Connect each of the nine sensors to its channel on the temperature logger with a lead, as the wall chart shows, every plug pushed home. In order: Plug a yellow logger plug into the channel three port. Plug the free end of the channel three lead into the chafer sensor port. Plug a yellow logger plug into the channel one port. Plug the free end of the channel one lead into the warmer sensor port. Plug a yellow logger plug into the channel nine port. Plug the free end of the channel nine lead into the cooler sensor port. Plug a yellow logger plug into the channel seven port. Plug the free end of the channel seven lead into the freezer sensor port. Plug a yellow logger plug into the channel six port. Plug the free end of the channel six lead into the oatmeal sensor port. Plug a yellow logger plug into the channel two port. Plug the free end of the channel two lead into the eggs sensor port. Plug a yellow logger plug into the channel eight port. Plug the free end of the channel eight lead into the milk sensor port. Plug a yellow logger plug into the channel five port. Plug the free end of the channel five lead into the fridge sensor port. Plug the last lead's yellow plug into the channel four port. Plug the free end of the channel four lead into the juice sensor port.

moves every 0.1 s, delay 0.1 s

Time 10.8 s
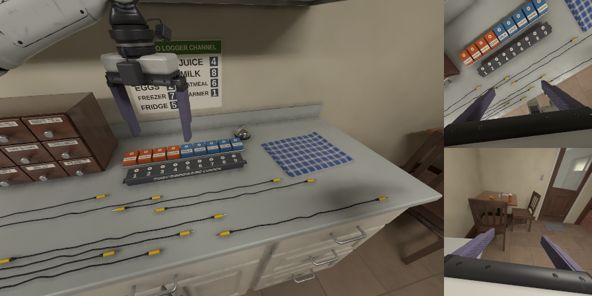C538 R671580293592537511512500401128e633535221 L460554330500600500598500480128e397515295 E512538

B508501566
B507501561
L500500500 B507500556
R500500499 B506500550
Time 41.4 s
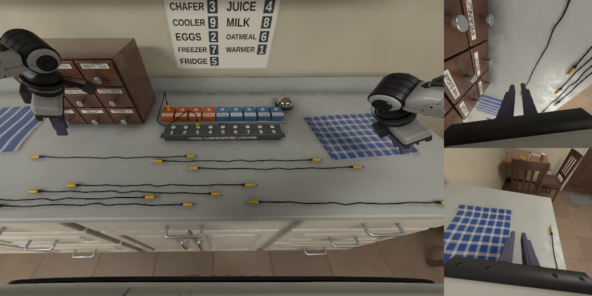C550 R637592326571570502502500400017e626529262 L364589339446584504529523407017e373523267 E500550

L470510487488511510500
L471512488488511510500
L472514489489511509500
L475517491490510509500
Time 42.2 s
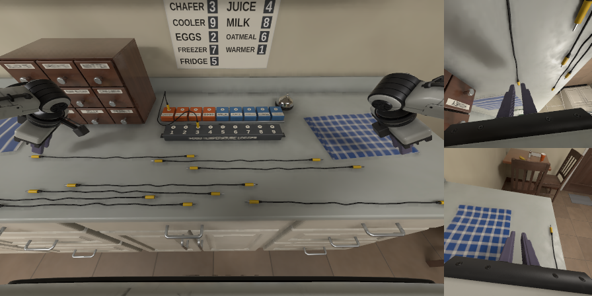C550 R637592326571570502502500400017e626529261 L346601332430571499501500400017e372529265 E500550

hold
L500500500500500500500
hold
hold
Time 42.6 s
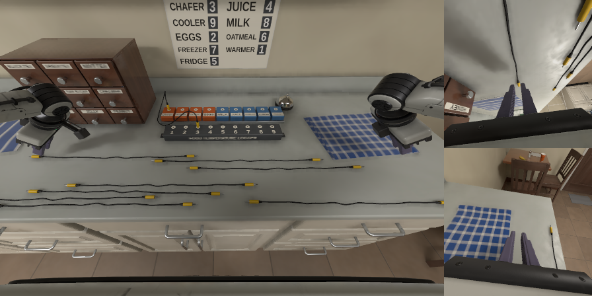C550 R637592326571570502502500400017e626529261 L346602332429571500500500400017e372529265 E500550

hold
L489504499e499498498
L478508499
L474512499
L477515500500501500500
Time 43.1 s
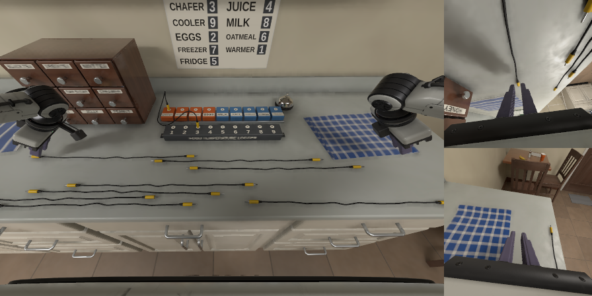C550 R637592326571570502502500400017e626529262 L338605332429571500501500400017e371530264 E500550

L485515500
L493512500
L498507500
L499502500
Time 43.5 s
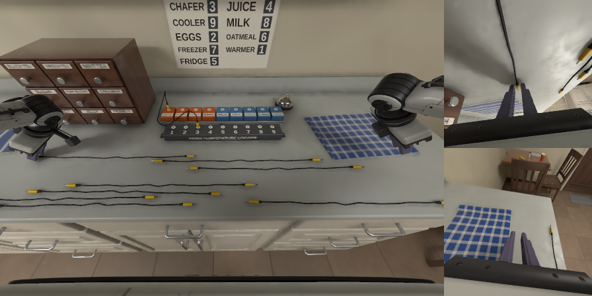C550 R637592326571570502502500400017e626529262 L334610332429571500500500400017e371532264 E500550

L499502500500500500483
hold
hold
hold
hold
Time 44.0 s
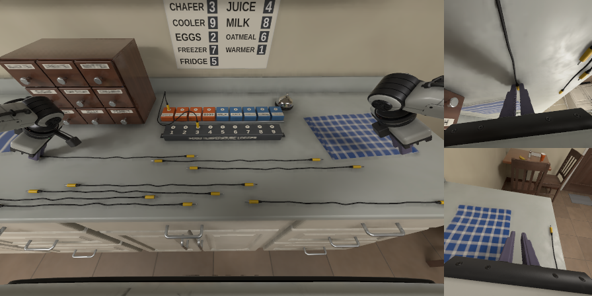C550 R637593326571570502502500400017e625529262 L334610332429571500500500400009e371532264 E500550

hold
hold
hold
L500492496501499499500
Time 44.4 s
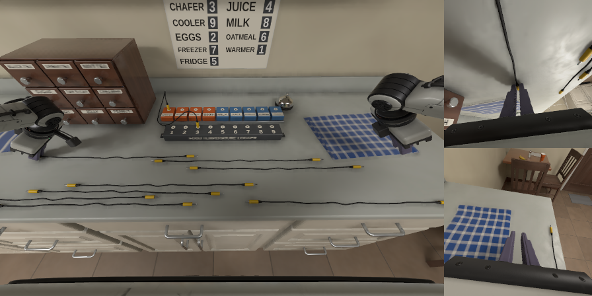C550 R637593326571570502502500400017e625529262 L334610332429571500500500400009e371532264 E500550

L502480493502498497500
L510469491505495494500
L519466491508491491500
L528468494510489490500
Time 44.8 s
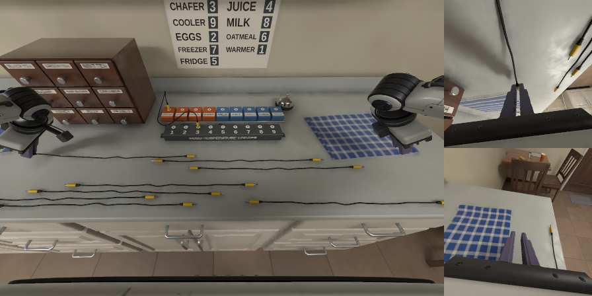C550 R637592326571570502502500400017e626529262 L338598329436576501507508401009e367528256 E500550

L535474497510489489500
L541481500510489488500e499491495
L545486501510489488500
L546489503510489488500
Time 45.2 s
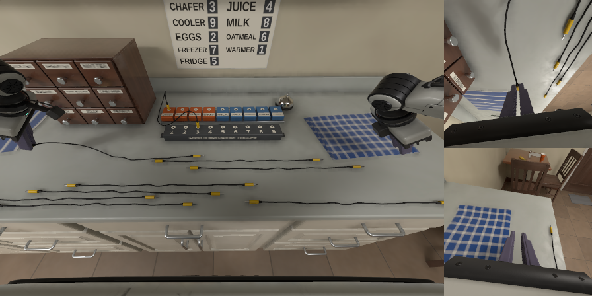C550 R637592326571570502502500400017e626529262 L356589328449586505526521406009e366525253 E500550

L546492504511489487500
L545493504511489487500
L545493504510489488500
L545494505510489488500e501495501
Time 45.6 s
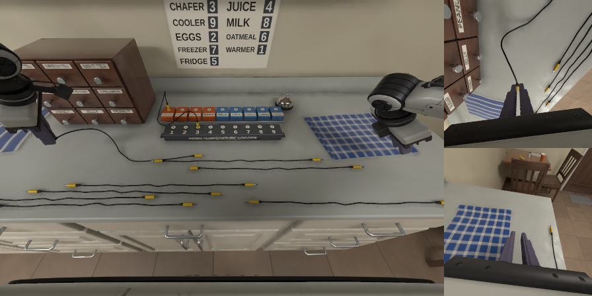C550 R637592326571570502502500400017e626529262 L373586329462592512543529415009e366525254 E500550

L545495505511490488500
L545494504511490488500
L545495503510489487500
L544495503510489487500
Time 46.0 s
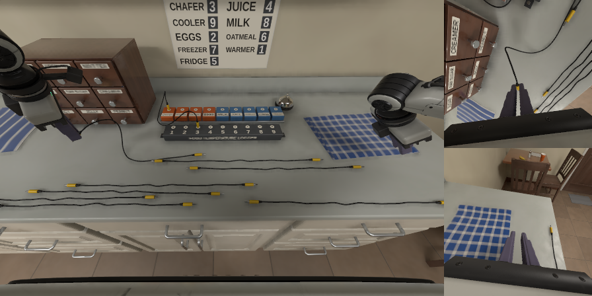C550 R637592326571570502502500400017e626529262 L396583331478595523564532430009e367524255 E500550

L543495503511490488500
L543493502511490488500e501497501
L543493502511489488500e501496502
L543494502511489487500e503498505
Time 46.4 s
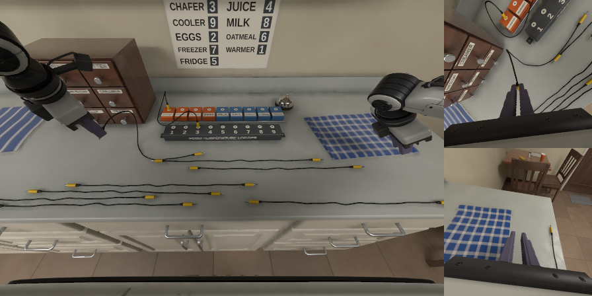C550 R637592326571570502502500400017e626529262 L415580332490592537580530447009e367523256 E500550

L543496503511490487500e504499507
L543496503511490488500
L543495503511489488500
L543495505511489488500
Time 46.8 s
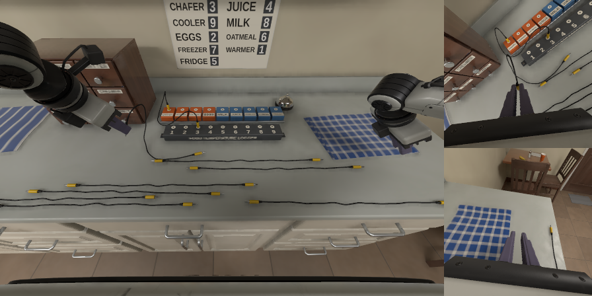C550 R637592326571570502502500400017e626529262 L434578333499586551592521466009e370522261 E500550

L541496509510490487500
L535496518511490487500
L527497528511490488500e515501521
L516500539510490489500e511504517
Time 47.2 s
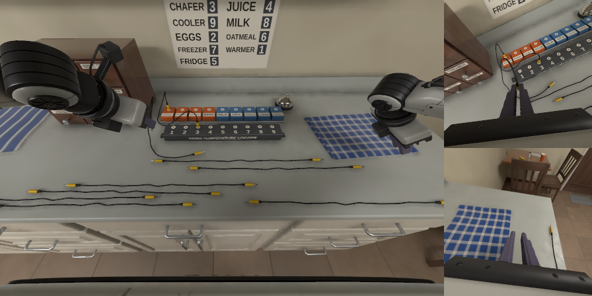C550 R637592326571570502502500400017e626529262 L448577339504578563598510482009e376522270 E500550

L505506545509492491500e510509514
L500517540505495495500
L499527530502498498500
L498530519
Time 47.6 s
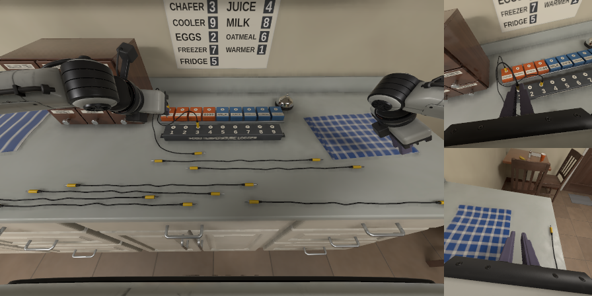C550 R637593326571570502502500400017e626529261 L451583358505571571600500492009e381527277 E500550

L497528509
L497523503
L499517501
L500510501
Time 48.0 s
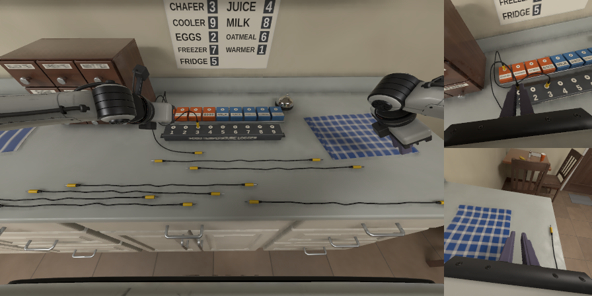C550 R637593326571570502502500400017e626529262 L450593360505570571600500492009e382532278 E500550

L500505501
hold
L499501500
hold
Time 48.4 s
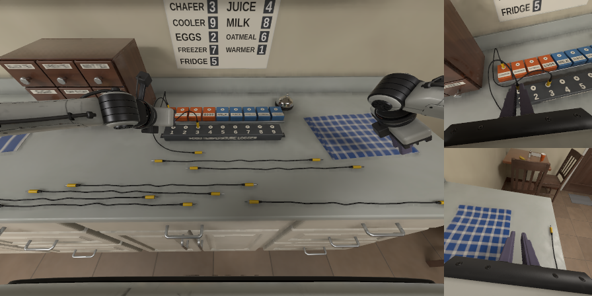C550 R637593326571570502502500400017e626529262 L451595361505570571600500492009e382533278 E500550

hold
hold
hold
L500500500
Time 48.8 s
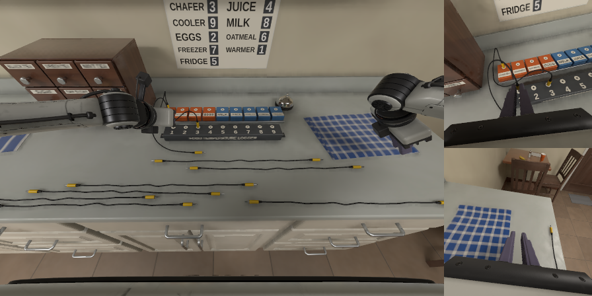C550 R637593326571570502502500400017e626529262 L450595361505570571600500492009e382533278 E500550

hold
hold
L500502500
L500504500
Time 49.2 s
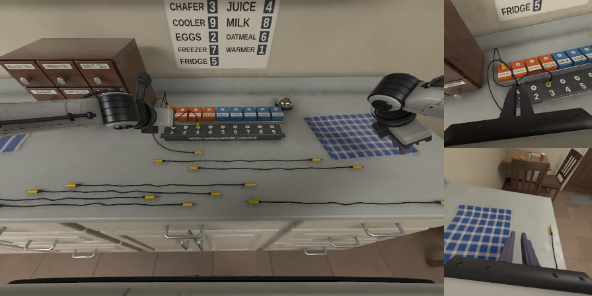C550 R637593326571570502502500400017e626529262 L450596361505570571600500492009e382533278 E500550

L500505500
L500504501
L500504500
L500505500e500499500
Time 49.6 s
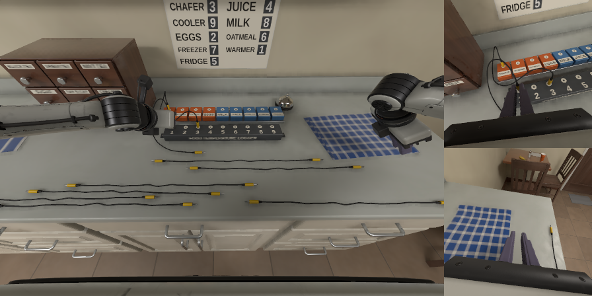C550 R637593326571570502502500400017e626529262 L450597361505570571600500492009e382534278 E500550

hold
hold
hold
L500506500
L501511500
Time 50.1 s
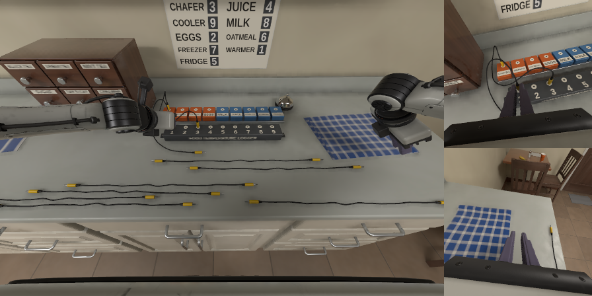C550 R637593326571570502502500400017e626529262 L450598361505570571600500492009e382534279 E500550

L501513500
L501514499
hold
L500511499
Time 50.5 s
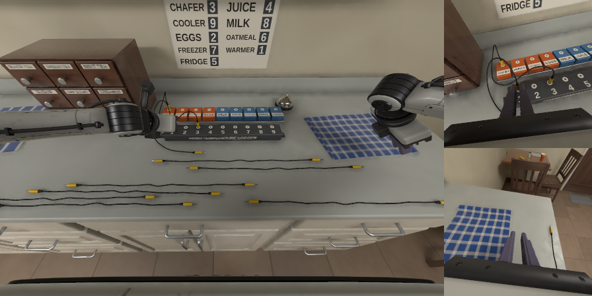C550 R637593326571570502502501400017e626529262 L450600361505569573600501492009e382536279 E500550

hold
hold
hold
L501506499497501500515
L500502499497501500508
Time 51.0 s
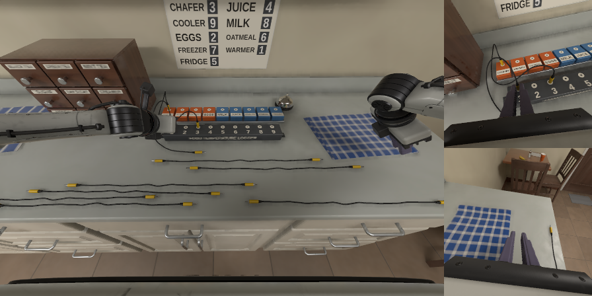C550 R637593326571570502502500400017e626529262 L450600361505569572600501492009e382536279 E500550

L501501499498500500500
L500500498
L500495493
L499487488
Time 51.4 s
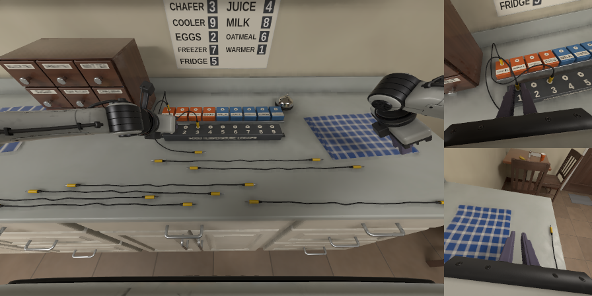C550 R637592326571570502502500400017e626529261 L450599359505570571600500492017e382535278 E500550

L498480480
L498477476499499499500e489487488
L499482481495495495500
L499489488490491491500
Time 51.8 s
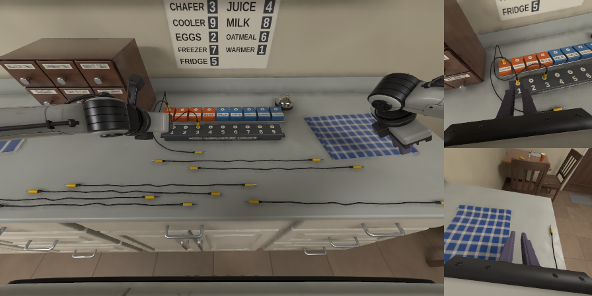C550 R637593326571570502502500400017e626529262 L450590350506573568600495497017e378531274 E500550

L500493493488489490500
L500494494489488490500
L500494493489488489500
L501495492489489489500
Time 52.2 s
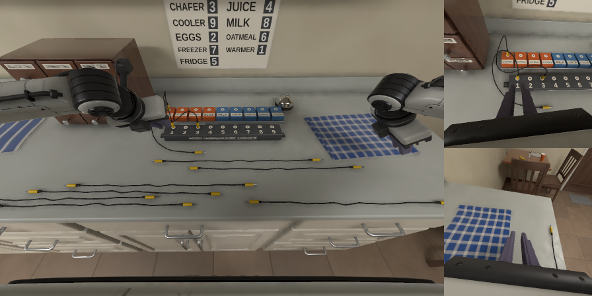C550 R637593326571570502502500400017e626529262 L450588347508583555596480517017e379528274 E500550

L502496492489489490500
L503498492489489490500
L504500491489489490500
L505501492489489489500
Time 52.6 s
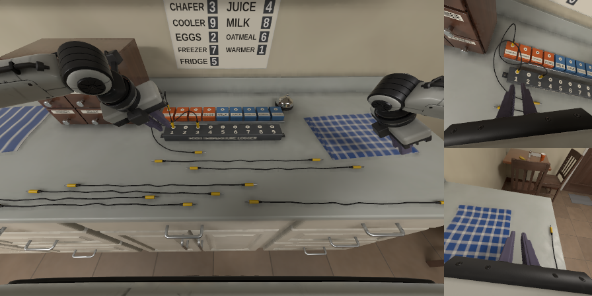C550 R637593326571570502502500400017e626529262 L451587343513590543588470537017e379528275 E500550

L505502493488489489500
L506504494488489489500e501499501
L506505494489489490500
L506505495489489490500
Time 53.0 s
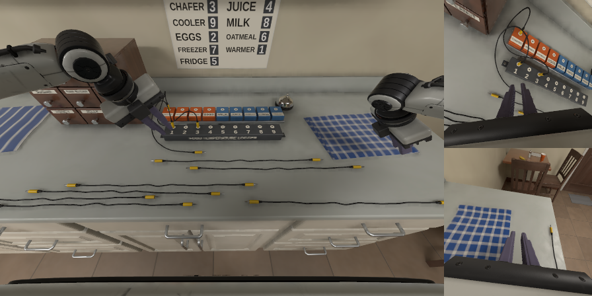C550 R637592326571570502502500400017e626529261 L454588341520593531576465555017e379528275 E500550

L505506496489489489500
L505507496489489489500
L505506496489489490500
L506506497489489490500
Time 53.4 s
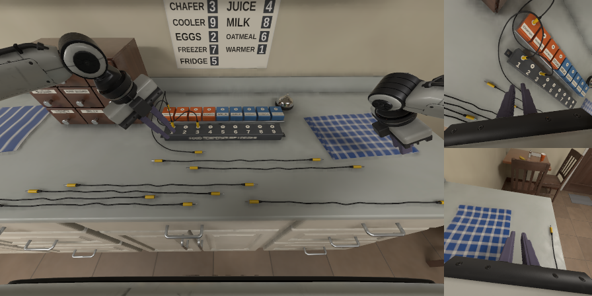C550 R637592326571570502502500400017e626529261 L456591339533593518557466574017e379531276 E500550

L506507497489489490500
L506508497489488489500
L506508498490488489500
L505507498490489490500
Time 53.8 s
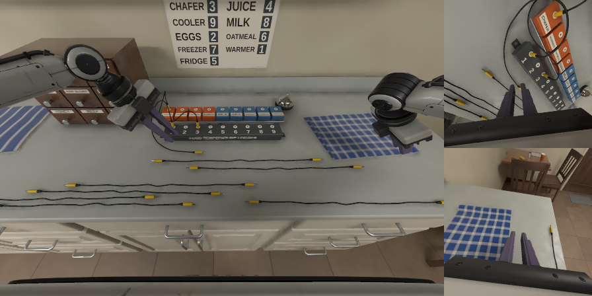C550 R637592326571570502502500400017e626529261 L459594338545589510538471588017e379535275 E500550

L505507499489489490500
L505508499489489489500
L506508499489489489500
L505507499489489489500
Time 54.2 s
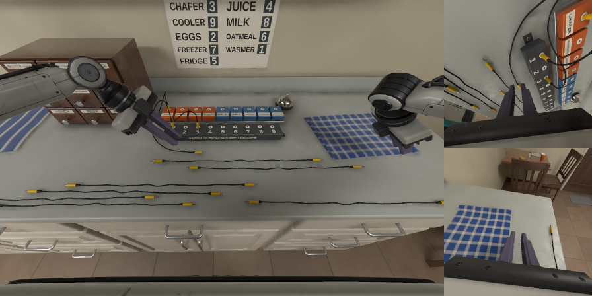C550 R637592326571570502502500400017e626529261 L462597337558582503518483597017e378539274 E500550

L505507498489489490500
L505507498489489490500
L506508498490490490500
L505508498492491492500
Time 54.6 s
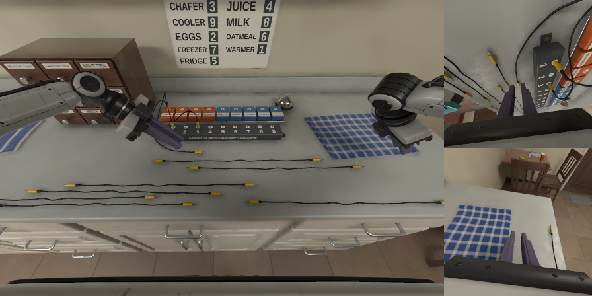C550 R637592326571570502502500400017e626529261 L463600336568573501502496600017e377544273 E500550

L503505498496495496500
hold
hold
hold
hold
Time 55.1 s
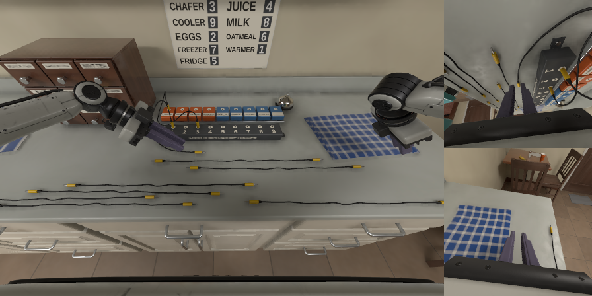C550 R637592326571570502502500400017e626529261 L464602336570571502498500600017e377545272 E500550

L508502500
L516506500e506500507
L521509501500500499500e508501509
L521509501
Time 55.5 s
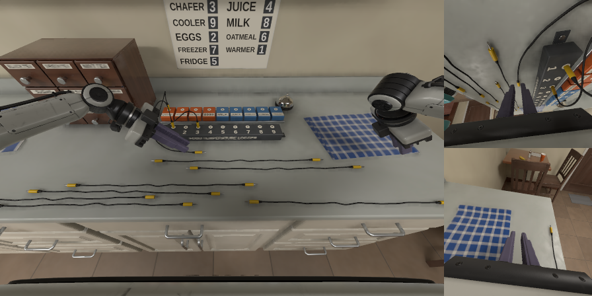C550 R637593326571570502502500400017e626529262 L471604336571570502498500600017e379546274 E500550

L518511501
L514512501500499500500
L508512500
L503510499
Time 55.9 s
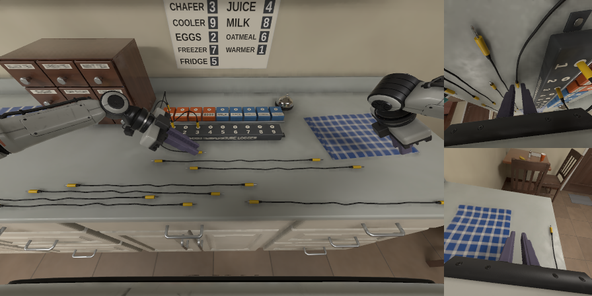C550 R637593326571570502502500400017e626529262 L476609336571570502497500600017e382548277 E500550

L501506500
hold
hold
L500503500500500500483
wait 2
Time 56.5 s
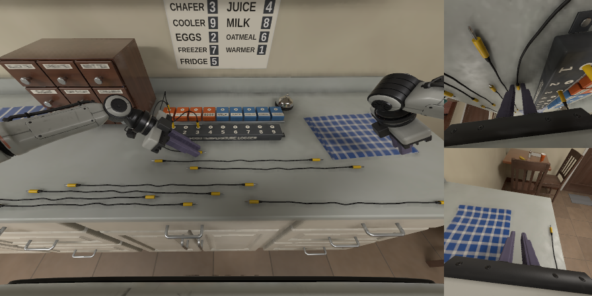C550 R637593326571570502502500400017e626529262 L476610336571570502497500600017e382549277 E500550

hold
hold
hold
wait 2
L500492498501501502500
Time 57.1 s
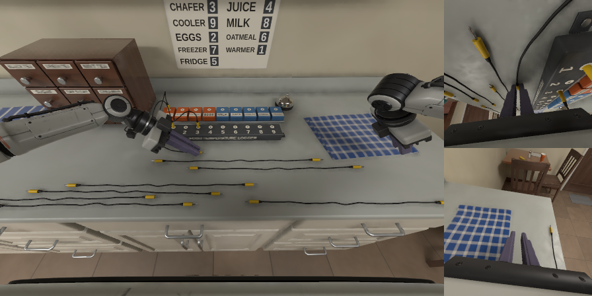C550 R637593326571570502502500400017e626529262 L476610336571570502497500600009e382549277 E500550

L500482496503503504500
L501474496507507507500
L500472495509510509500
L499472495510511510500
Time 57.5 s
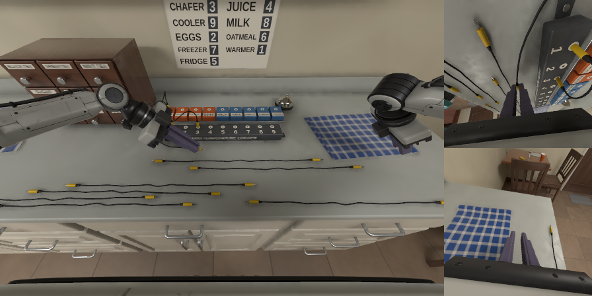C550 R637593326571570502502500400017e626529262 L476598334563578503509489599009e382542278 E500550

L497473496511512510500
L496473498511512510500e503477505
L494473499510511511500
L491474499510511511500
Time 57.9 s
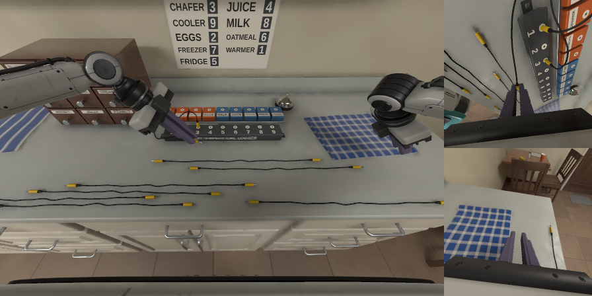C550 R637593326571570502502500400017e626529262 L474587333551586507529476593009e383533279 E500550

L488476500511511510500
L485478503511511510500
L482480506510511511500
L483483511510511511500
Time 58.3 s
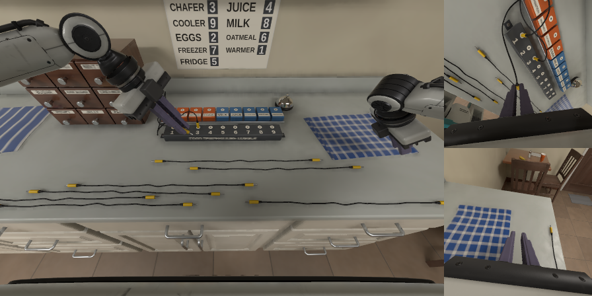C550 R637593326571570502502500400017e626529262 L467577335538591514549468581009e383526279 E500550

L485486516511511510500
L487489519511511510500
L490490521511511511500
L492493523511511511500
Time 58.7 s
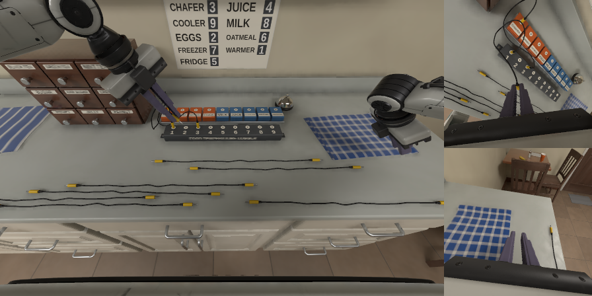C550 R637593326571570502502500400017e626529262 L462573344527593524567464565009e386522281 E500550

L494495524511511510500
L494495524511511510500e509491505
L495496524511511511500
L496496524512511511500
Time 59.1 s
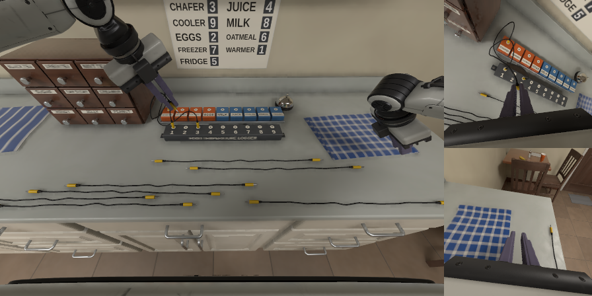C550 R637592326571570502502500400017e626529262 L460570353518593533580467549009e390519283 E500550

L497497524512511510500
L497498524511511510500
L498499524511511510500
L499499524511511510500
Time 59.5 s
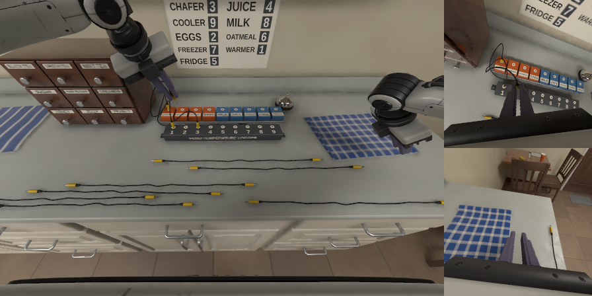C550 R637592326571570502502500400017e626529261 L458569364511588546592473529009e393518286 E500550

L498498524511511510500
L497498524511511510500
L496500524512511510500e502499501
L497503523512511510500
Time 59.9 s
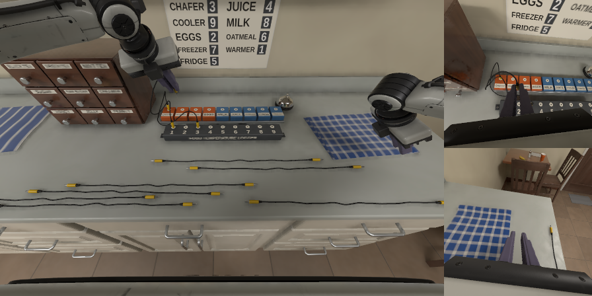C550 R637592326571570502502500400017e626529261 L457569376506579561599487506009e395518287 E500550

L498507522511511510500
L497516522510509509500
L496524522508508507500
L496533518505505504500
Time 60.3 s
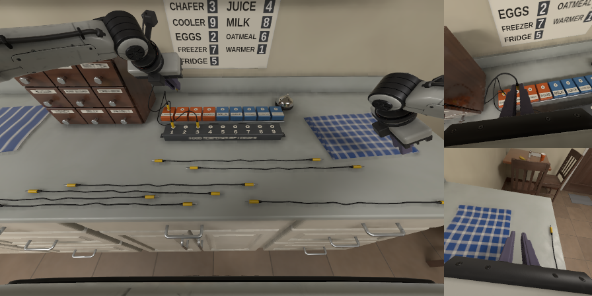C550 R637592326571570502502500400017e626529262 L456576384506572569600499493009e395523288 E500550

L497537514
L498534508e505513505
L499528503
L499520501
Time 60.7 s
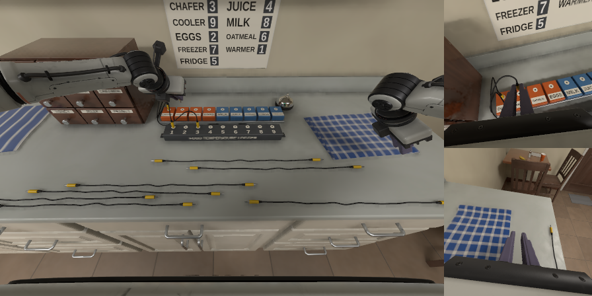C550 R637592326571570502502500400017e626529261 L455590388506571571600500492009e397530290 E500550

L500515500
L500509500
L500504501
L500501501
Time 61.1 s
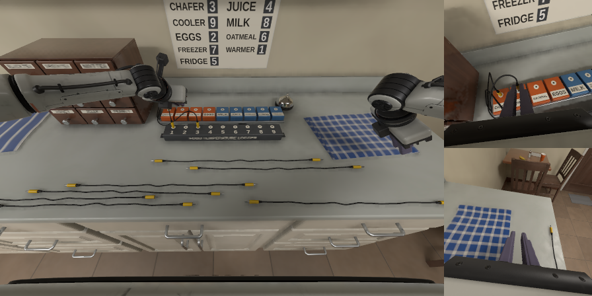C550 R637592326571570502502500400017e626529262 L455595389506571571600500492009e397532290 E500550

L500501500
hold
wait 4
L500501501
L499503501
